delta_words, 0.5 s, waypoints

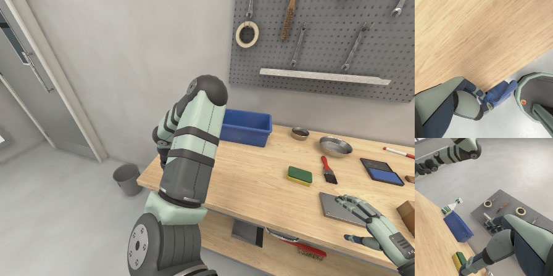R 358 420 204, -20 64 74, -18 -76 62, 81, tips 13 -10 103, 18 89 104, 3 90 105, -11 90 102. L -135 560 377, -6 71 -70, -5 -70 -71, 0, tips 13 -33 103, 14 -46 104, 5 -37 52, -8 -36 47. Camera 583, 0 60 80, 100 0 0

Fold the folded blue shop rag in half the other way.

R right 0 L right 17 down 1 away 47 cw 2t502491497i501509496m500500500r500501500
